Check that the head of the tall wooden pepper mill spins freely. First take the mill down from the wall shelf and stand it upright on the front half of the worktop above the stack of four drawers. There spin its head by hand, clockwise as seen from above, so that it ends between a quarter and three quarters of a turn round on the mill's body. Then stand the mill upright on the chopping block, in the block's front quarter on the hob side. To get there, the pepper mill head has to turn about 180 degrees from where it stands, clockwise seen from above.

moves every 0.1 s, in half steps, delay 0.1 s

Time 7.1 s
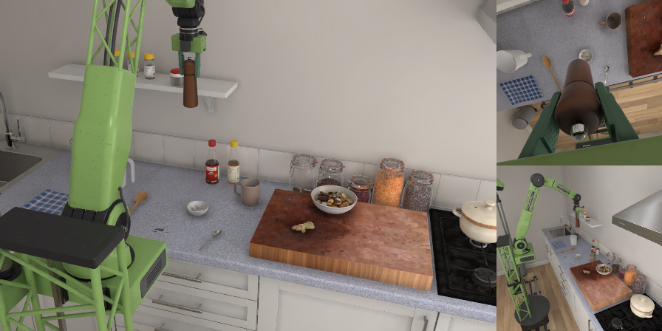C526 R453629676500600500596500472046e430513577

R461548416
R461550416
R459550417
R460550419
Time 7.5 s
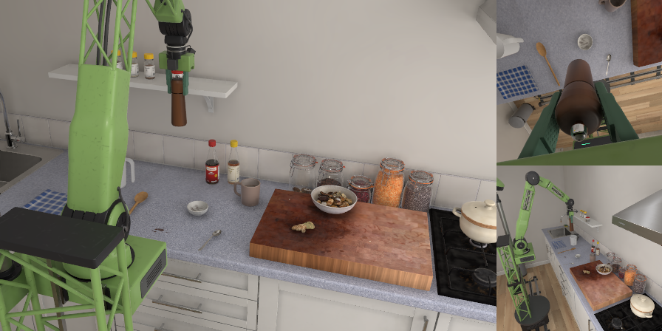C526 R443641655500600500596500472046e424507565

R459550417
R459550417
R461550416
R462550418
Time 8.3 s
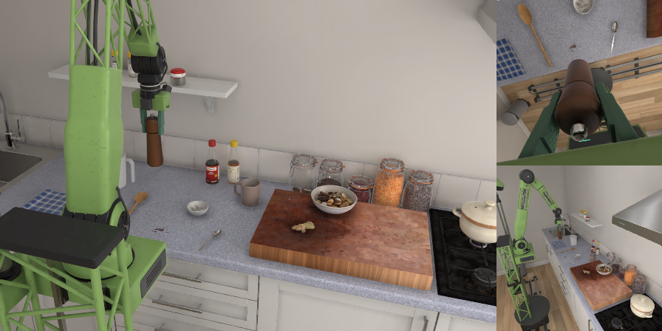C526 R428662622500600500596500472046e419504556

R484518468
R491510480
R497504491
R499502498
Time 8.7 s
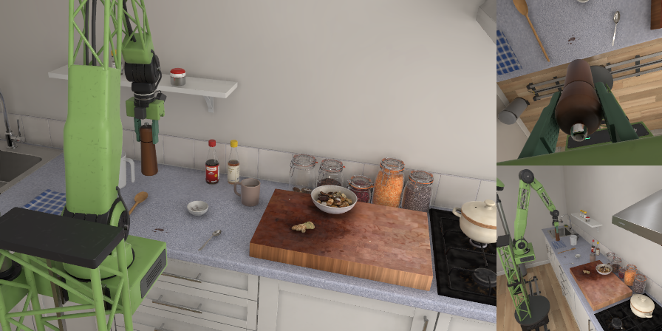C526 R425665616500600500596500472046e418504556

hold
hold
R503506508500496500500
R505514515500492500500
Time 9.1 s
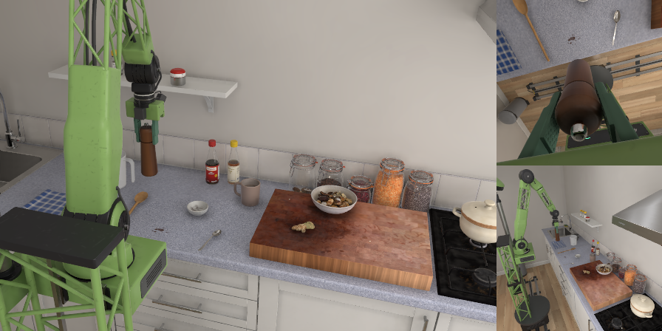C526 R425666616500600500596500472046e418504556

R510528528500484500500
R514538539500476500500
R518552551500470500500
R521560558500466500500
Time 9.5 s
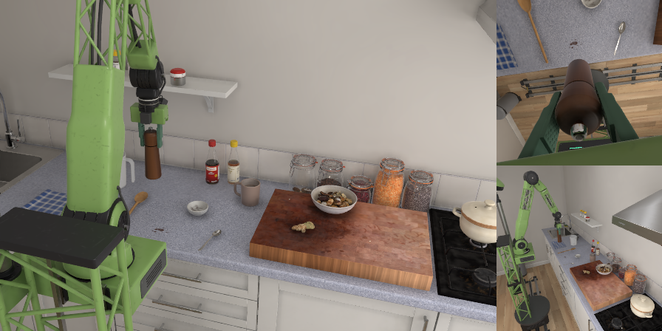C526 R427673623500600500599500487046e420508566

R522562560502464499500
R522562562502464499500
R524568560500464500500
R524574560500464500500
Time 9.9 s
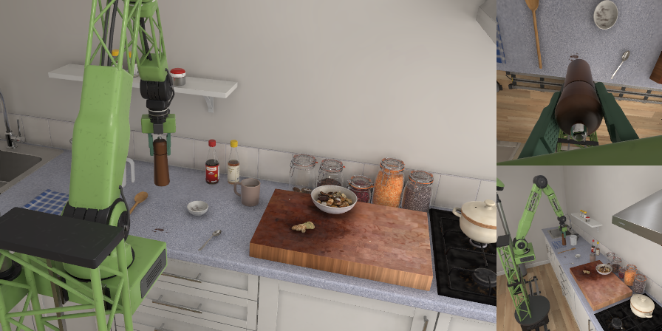C526 R432687637500600500599500514046e424517587

R520582556502466499500
R518586549502470499500
R515590541500476500500
R512592534500480500500
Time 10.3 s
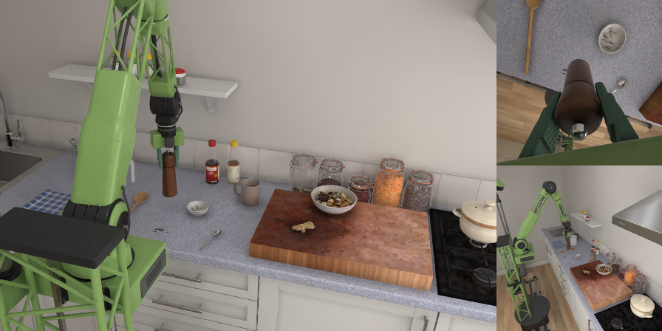C526 R436706648500600500593500538046e429532608

R508588523502486499500
R505580513502492499500
R502570506500496500500
R501560504500498500500
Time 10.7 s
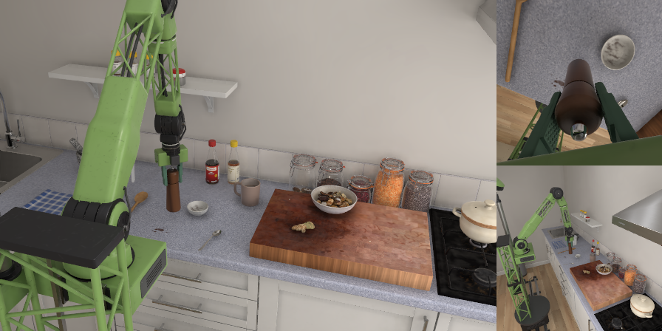C526 R438727653500600500589500546046e434551628

R500548500
R499536498
R500524500
R500516500
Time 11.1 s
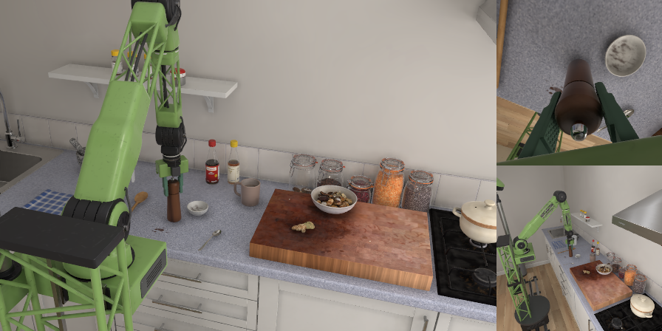C526 R438736653500600500588500547046e435558635

hold
hold
hold
R499502498
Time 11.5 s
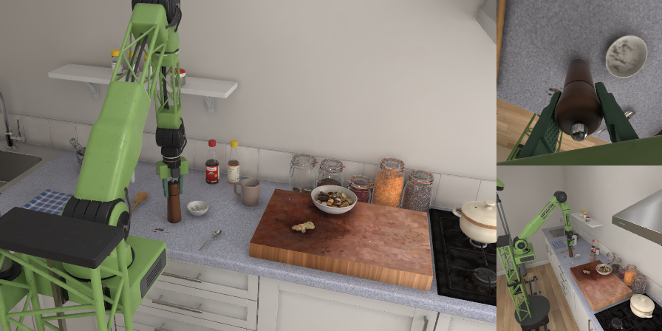C526 R438736653500600500588500547046e435558635

R500500500498500501518
hold
hold
hold
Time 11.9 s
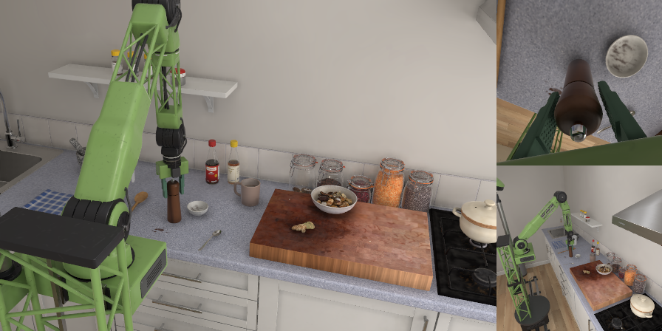C526 R438736653500600500588500547064e435558635

hold
hold
R500494500
R500488500
R500482500
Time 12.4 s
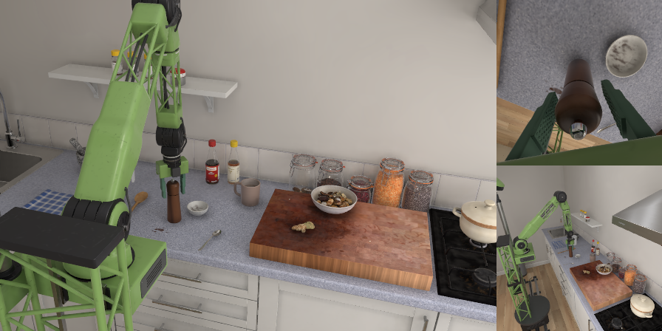C526 R438735653500600500588500547064e435558635

R500480500
R500482500
R500486500
hold
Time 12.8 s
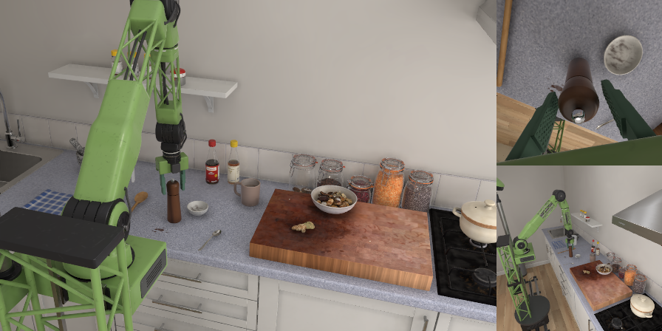C526 R438731653500600500588500547064e434555632

hold
R498500501500500500472
hold
R500500500
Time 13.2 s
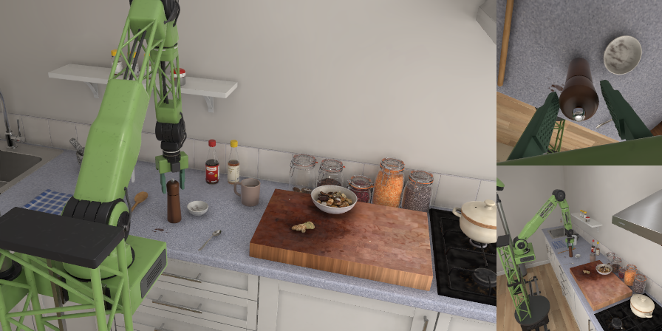C526 R438730654500600500588500547049e434554631

hold
hold
hold
hold
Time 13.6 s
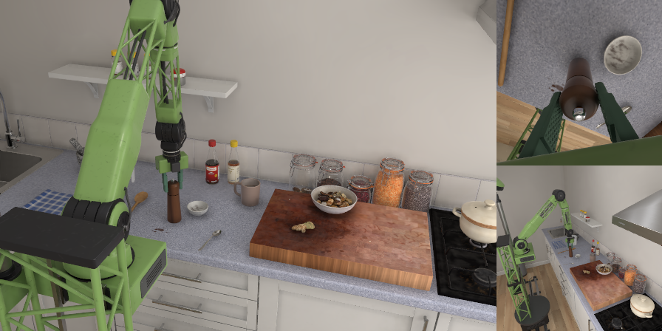C526 R438730654500600499588500547046e434554631

R500504500
R500506500502502499500
R500506500500520500500
R501508502500542500500
R500506500500562500500
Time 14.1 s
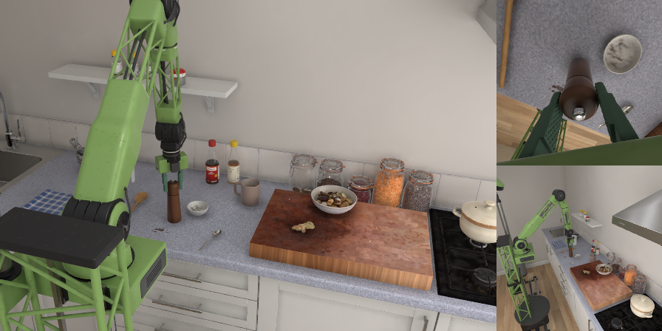C526 R438730654500600500591500541046e434554631

R500506500500574500500
R500506500500578500500
R500506500500580500500
R500506500500582500500
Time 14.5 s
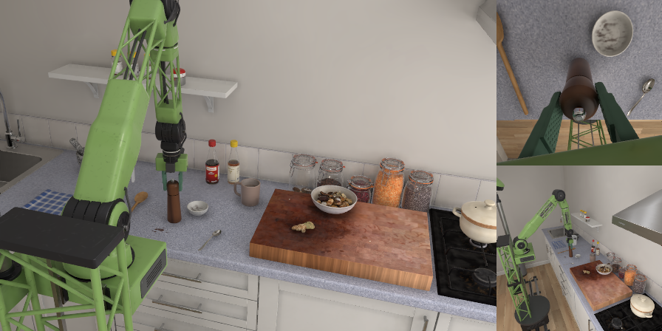C526 R438731654500600500600500490046e434554631

R500506500500582500500
R500506500500580500500
R500506500500580500500
R500506500500580500500
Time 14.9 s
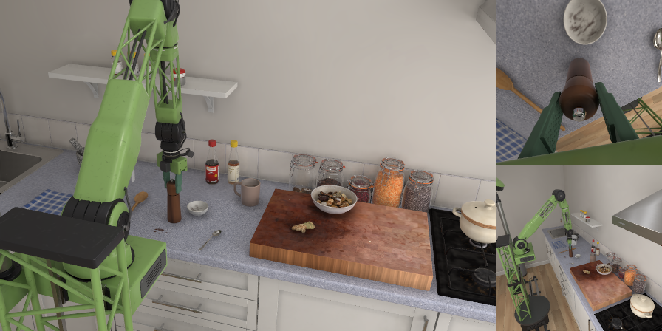C526 R438731654500600500576500435046e434554631

R500506500500580500500
R500506500500582500500
R500506500500582500500
R500506500500580500500
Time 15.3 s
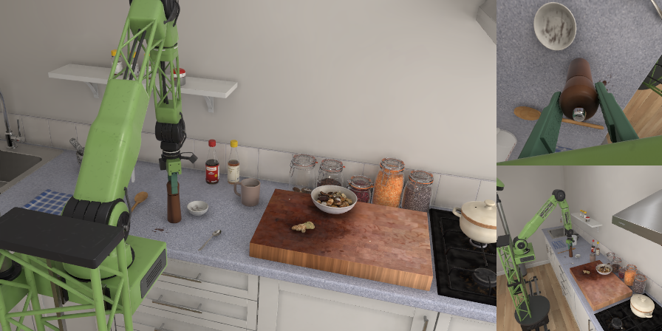C526 R438731654500600500525500403046e434554631

R500506500500580500500
R500506500500582500500
R500506500500582500500
R500506500500580500500
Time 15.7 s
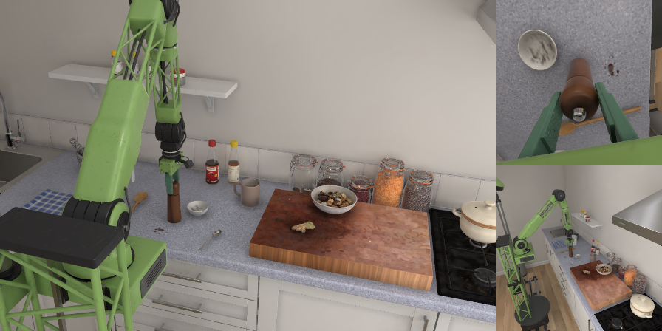C526 R438731654500600500465500407046e434554631

R500506500500580500500
R500506500500568500500
R500506500500552500500
R500504500500530500500
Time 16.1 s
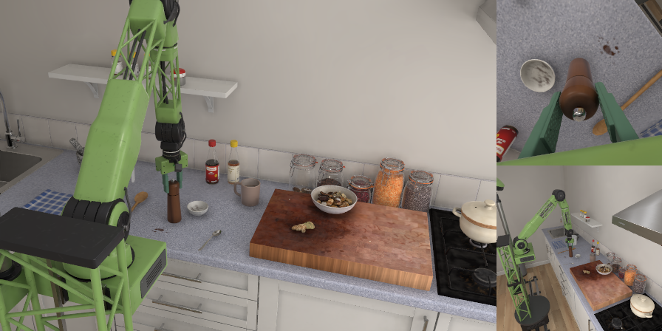C526 R438731654500600500417500444046e434554631

R500500500500510500518
hold
hold
hold
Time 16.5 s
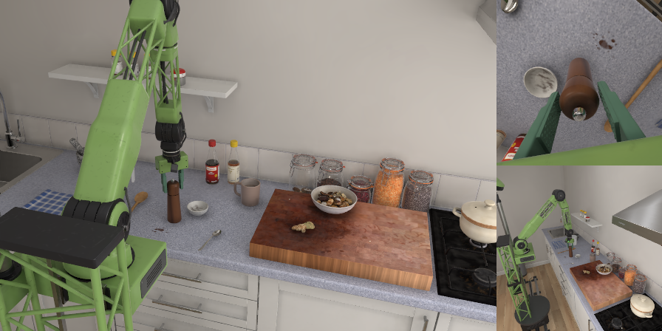C526 R438731654500600500413500452060e434554631

hold
hold
R500506500
R500512500
R500518500
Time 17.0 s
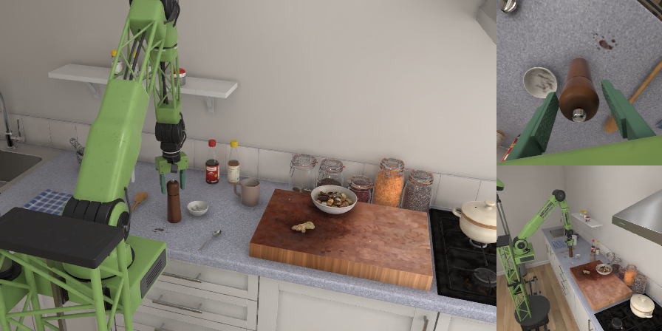C526 R438731654500600500413500451064e434554632

R500522500
R500520500
R500516500
hold
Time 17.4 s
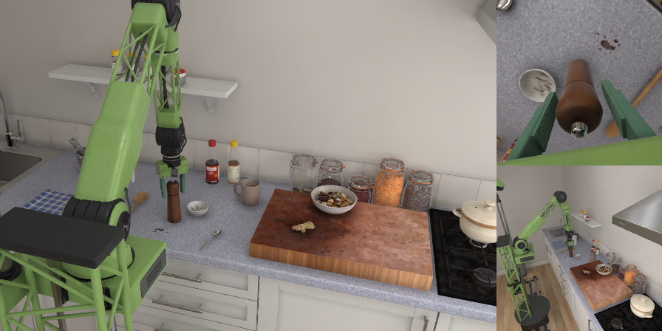C526 R438736654500600500413500451064e435558635

hold
R500500500500500500472
hold
hold
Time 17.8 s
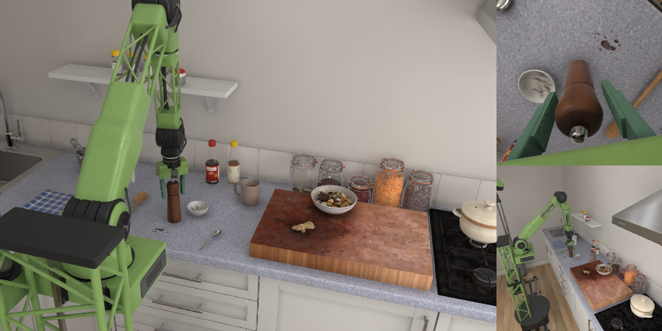C526 R438736654500600500413500451062e435559635

hold
hold
hold
R500498500
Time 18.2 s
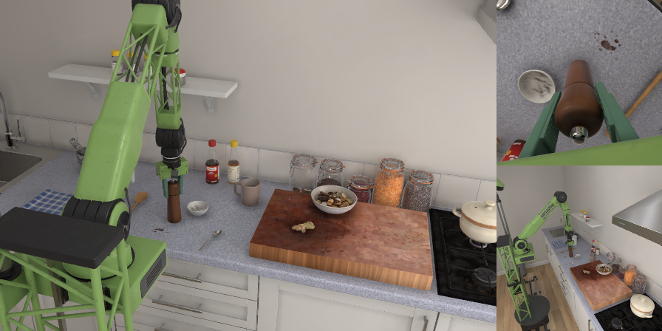C526 R438736654500600500413500451046e435559635

R500490500
R500478500
R500458500
R500440500
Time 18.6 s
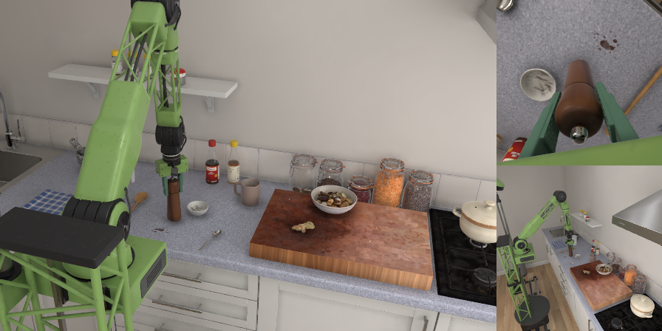C526 R438733654500600500413500451046e434557634

R500420500
R500410500
R500414500
R500422500
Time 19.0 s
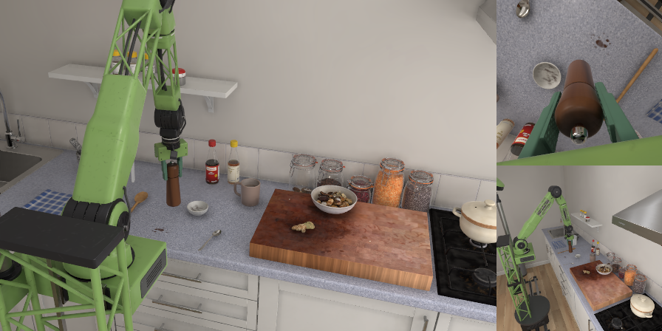C526 R438713654500600500413500451046e432540618

R500436500
R500450500
R501466502
R501480502
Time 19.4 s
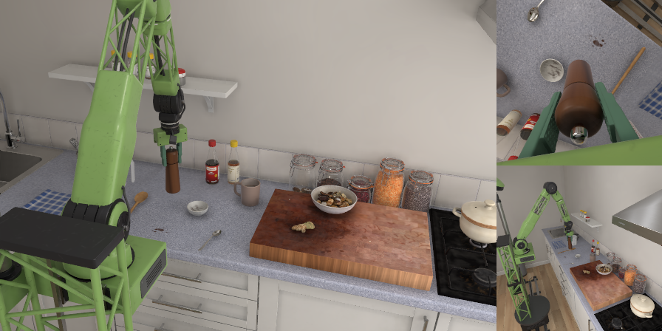C526 R438703654500600500413500451046e430533610

R500490500
hold
hold
hold
R500498500 B500496494
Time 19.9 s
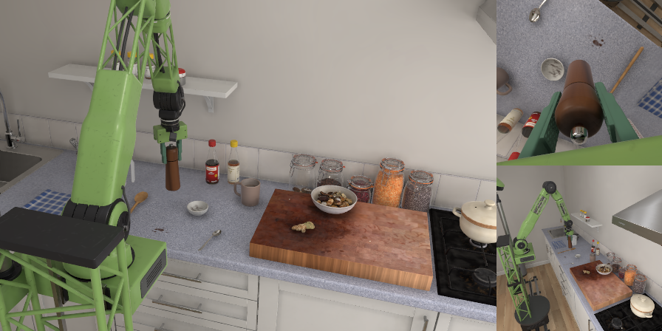C526 R438701654500600500413500451046e430532608

B500489483
B500480470
B501472458
B502466449
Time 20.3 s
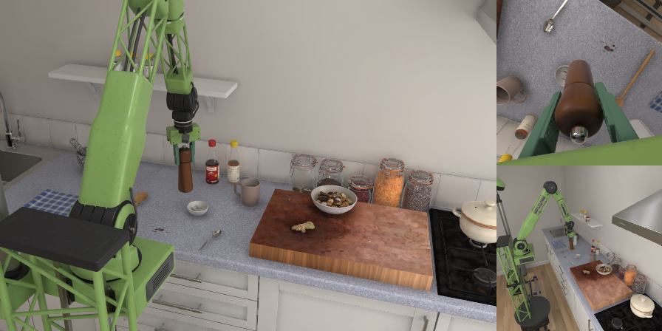C526 R454701650500600500410500457046e440531605

B504460440
B506455433
B508451428
B512450426
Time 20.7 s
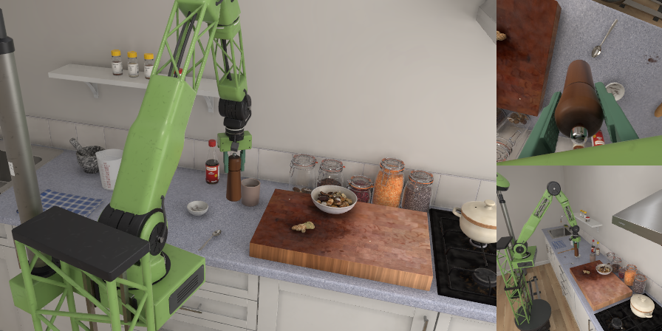C526 R502701634500600500403500475046e477531593

B515451425
R500500500 B518452425
B520455428
B520460434
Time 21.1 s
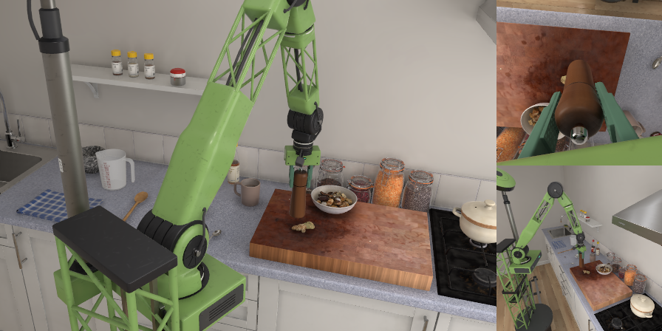C526 R563701604500600500400500501046e533531568

B519466441
B518472449
B515479459
B511485471
